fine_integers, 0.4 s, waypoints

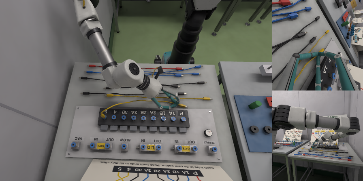R 527 -200 16, 16 71 -68, 92 15 36, 0, tips 0 -4 199, 3 4 199, -4 5 200. Base. Camera 762 -381 654, -43 0 -90, 3 100 -1
52721,-20019,1592,-15484,-21109,-10418,0,0,-383,19909,347,361,19948,-407,491,19988,0,0,0

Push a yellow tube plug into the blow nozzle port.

52760,-20969,3358,-15484,-21115,-10415,328,0,517,19609,-853,-439,19448,793,-409,19488,8,-2,-2
